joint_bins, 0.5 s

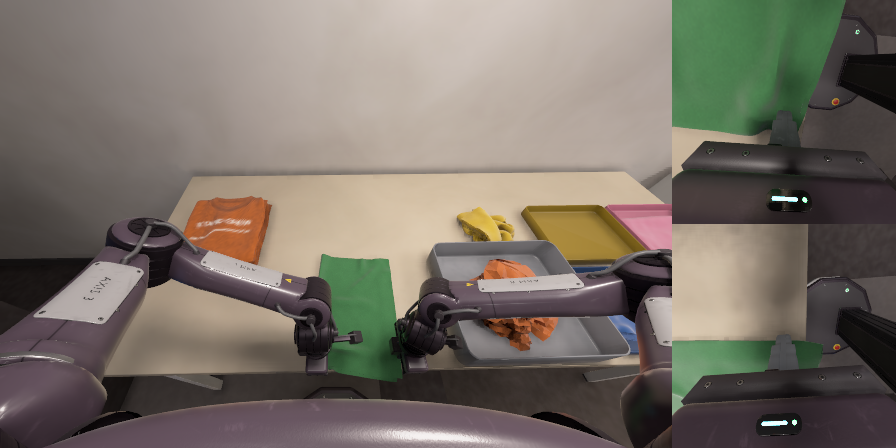R joints 67 48 -116 119 -56 -34 61, 274 -173 14, 1 1 -100, -100 -4 -1, 0. L joints 69 18 -116 109 -64 -30 89, 270 42 14, 0 0 -100, -100 -1 0, 0. Torso joints 814. Base. Head 0 50. Camera 131 -1 725, 64 0 -77, 0 -100 0

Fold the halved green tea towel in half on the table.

131 129 127 133 125 127 133 0 130 129 130 131 125 129 131 0 128 128 128 128 128 128
